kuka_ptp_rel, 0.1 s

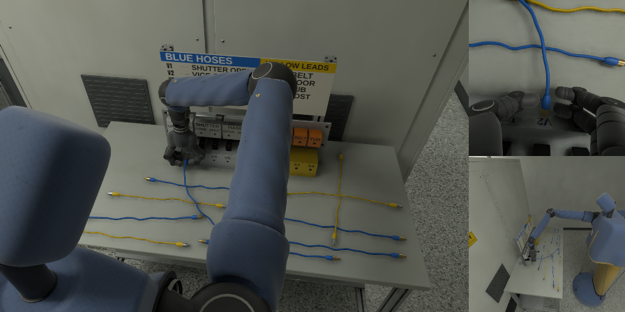R joints 99 6 -122 77 -62 16 70, 855 61 40, -1 0 -100, -5 100 0, 22, tips 0 -23 159, 15 22 160, -15 22 160. Torso joints 769. Base. Camera -105 -270 1073, 70 10 -71, 14 -99 0

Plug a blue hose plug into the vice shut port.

PTP_REL {A1 0.19, A2 0.12, A3 0.12, A4 0.28, A5 -0.13, A6 0.01, A7 0.10}
GRIP(22.5)
